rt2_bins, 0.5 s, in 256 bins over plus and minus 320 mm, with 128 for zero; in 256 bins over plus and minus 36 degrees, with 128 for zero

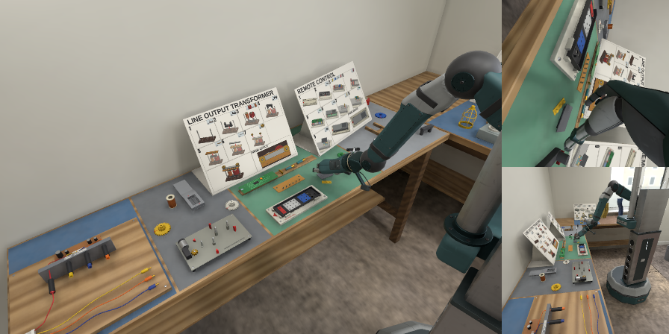R 125 648 50, 56 48 -67, -66 75 -1, 51, tips 15 0 126, 15 88 124, 6 43 74. Base. Camera -676 152 785, 51 60 -61, 72 -69 -6

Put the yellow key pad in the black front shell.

0 127 127 121 128 128 128 170 128 132 122 128 122 122 128 128 128 128 128 128
